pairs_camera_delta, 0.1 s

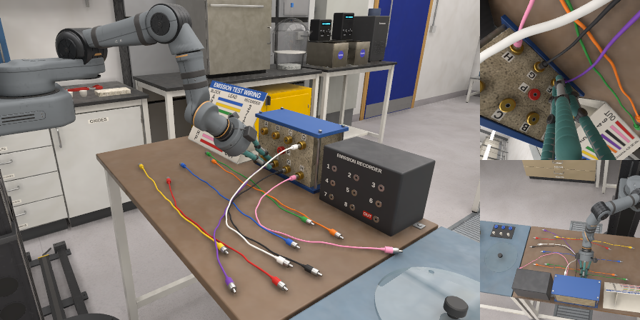R 85 8 1110, 63 44 64, -54 84 -5, 16. Base. Camera 473, 0 -93 -37

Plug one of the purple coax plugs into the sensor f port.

position x=+11 y=-2 z=+7 rotation rx=+0.4 ry=+0.2 rz=-0.6 grip=-15 | base forward=+0 left=+0 turn_left=+0.0
